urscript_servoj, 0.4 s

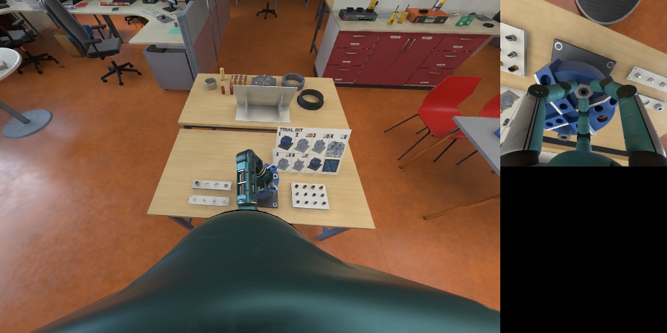R joints 4 15 89 -42 -111 -87, 443 -94 196, 0 0 -100, 34 94 0, 23, tips 0 -20 152, 17 10 152, -17 10 152. Torso joints 843. Camera 99 -7 963, 52 -5 -85, -9 -100 0
servoj([0.0673, 0.2669, 1.5469, -0.7265, -1.9294, -1.5154])
rq_move(215)
set_thumb([0.000, -0.020, 0.152])
set_index([0.017, 0.010, 0.152])
set_middle([-0.017, 0.010, 0.152])
set_torso([0.843])

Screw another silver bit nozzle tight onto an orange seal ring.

servoj([0.0672, 0.2664, 1.5597, -0.7265, -1.9405, -1.5247])
rq_move(236)
set_thumb([0.000, -0.021, 0.152])
